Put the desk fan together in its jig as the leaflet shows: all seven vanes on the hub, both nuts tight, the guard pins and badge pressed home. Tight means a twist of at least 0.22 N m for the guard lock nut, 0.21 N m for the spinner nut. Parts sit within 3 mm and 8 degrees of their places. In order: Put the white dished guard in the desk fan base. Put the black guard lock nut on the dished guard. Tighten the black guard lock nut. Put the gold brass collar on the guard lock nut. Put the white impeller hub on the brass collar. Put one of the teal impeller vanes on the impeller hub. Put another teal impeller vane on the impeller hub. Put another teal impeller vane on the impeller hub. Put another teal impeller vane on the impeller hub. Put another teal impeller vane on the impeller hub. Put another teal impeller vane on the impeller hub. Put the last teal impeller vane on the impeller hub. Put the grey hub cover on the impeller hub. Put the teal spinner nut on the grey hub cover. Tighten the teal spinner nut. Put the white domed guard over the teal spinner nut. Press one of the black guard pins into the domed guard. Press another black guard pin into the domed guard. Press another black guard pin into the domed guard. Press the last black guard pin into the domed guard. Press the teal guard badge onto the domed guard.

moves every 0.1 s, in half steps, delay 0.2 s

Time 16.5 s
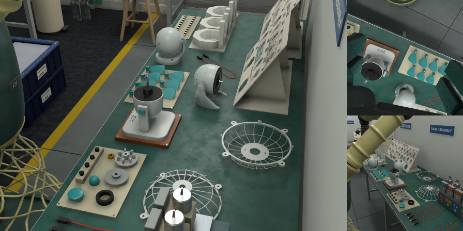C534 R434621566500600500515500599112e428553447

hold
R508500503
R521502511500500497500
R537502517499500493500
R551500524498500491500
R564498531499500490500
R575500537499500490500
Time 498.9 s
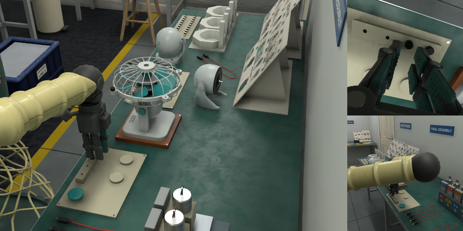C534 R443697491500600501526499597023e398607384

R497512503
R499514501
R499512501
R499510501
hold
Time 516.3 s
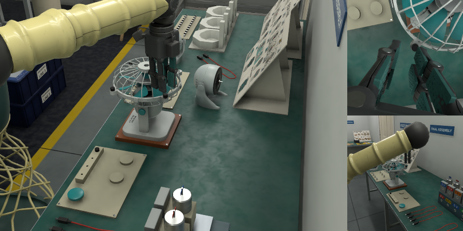C534 R490648506501600500566499575024e415582411

R404502471500478503500
R404504471500476503500
R408510473500476503500
R417524481500478503500
R431542490500482503500
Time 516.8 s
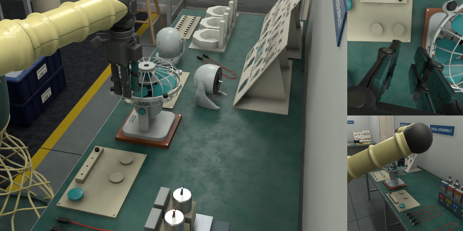C534 R465648498501600500548500588024e401583396

R453568502500484503500e499536482
R471590513500486503500
R481600518500486500500
R482598519500488500500
R487594515500492500500
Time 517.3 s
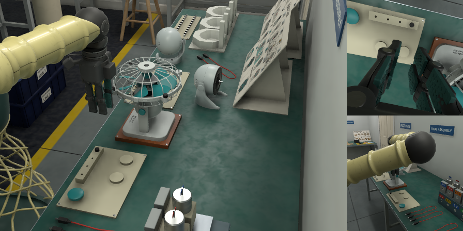C534 R449663496500600500533500595024e397591389

R494590511
R497580508e525542504
R500564506
R500546503
R500530503
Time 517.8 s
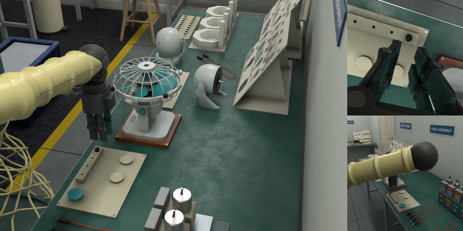C534 R446690500500600500527500596024e406603391

R500514503
hold
hold
R500502500
R500506500
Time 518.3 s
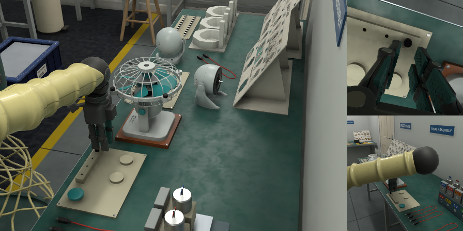C534 R446696500500600500527500596024e407604392

R499510501
R497514500
R496514501
R497512503
R499510501
